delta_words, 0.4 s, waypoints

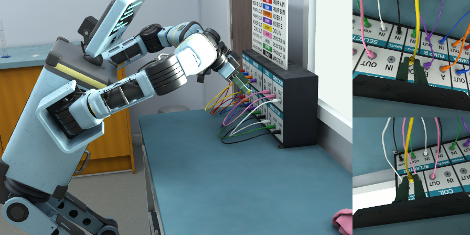R 206 474 1693, 64 76 9, -14 1 99, 13. L 230 489 1884, 63 77 9, -13 -1 99, 13. Base. Camera 1540, -2 32 95, 100 6 0

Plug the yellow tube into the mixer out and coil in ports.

R right 0 close 13 L right 22 down 13 away 4 tipaway 0 close 13 B500500500
